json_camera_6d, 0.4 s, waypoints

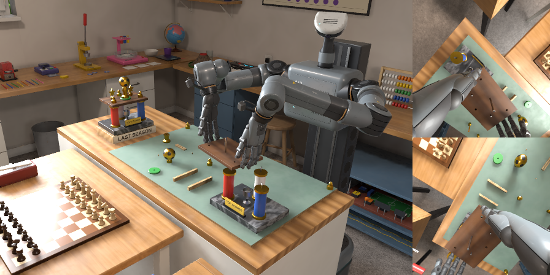R 50 -30 1367, 51 69 -51, -26 69 68, 29, tips 59 103 74, 33 144 96, 6 153 101, -22 145 96. L 101 0 1300, -54 7 84, -22 -97 -6, 29, tips 59 -103 74, 34 -144 95, 6 -153 98, -22 -146 95. Base. Camera 799, 2 -91 -40
{"right": {"position": [0.050, -0.030, 1.367], "rotation": [-0.818, 0.213, -0.534, -0.263, 0.688, 0.676], "gripper": 0.029, "thumb": [0.059, 0.103, 0.074], "index": [0.033, 0.144, 0.096], "middle": [0.006, 0.153, 0.101], "ring": [-0.022, 0.145, 0.096]}, "left": {"position": [0.101, 0.000, 1.300], "rotation": [-0.814, 0.215, -0.540, -0.216, -0.974, -0.062], "gripper": 0.029, "thumb": [0.059, -0.103, 0.074], "index": [0.034, -0.144, 0.095], "middle": [0.006, -0.153, 0.098], "ring": [-0.022, -0.146, 0.095]}, "base": [0.000, 0.000, 0.000]}

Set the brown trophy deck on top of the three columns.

{"right": {"position": [0.110, 0.002, 1.310], "rotation": [-0.758, 0.242, -0.606, -0.270, 0.730, 0.628], "gripper": 0.013, "thumb": [0.058, 0.103, 0.074], "index": [0.032, 0.135, 0.105], "middle": [0.006, 0.151, 0.104], "ring": [-0.021, 0.137, 0.105]}, "left": {"position": [0.156, 0.023, 1.261], "rotation": [-0.756, 0.246, -0.607, -0.221, -0.968, -0.117], "gripper": 0.014, "thumb": [0.058, -0.103, 0.074], "index": [0.033, -0.137, 0.102], "middle": [0.006, -0.150, 0.104], "ring": [-0.021, -0.138, 0.104]}, "base": [0.000, 0.000, -0.001]}
